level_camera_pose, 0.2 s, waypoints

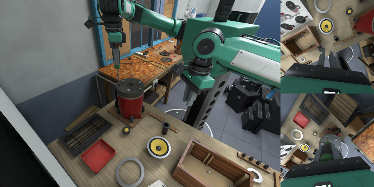R -100 233 545, 0 100 0, -27 0 96, 29. L 189 305 362, 0 100 0, -26 0 97, 15. Base. Camera 602, 2 61 79, 100 -4 0
R475558386500600500473500596029 L547576340500600500474500597015 B500500500

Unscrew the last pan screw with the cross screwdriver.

R475558387500600500518500598000
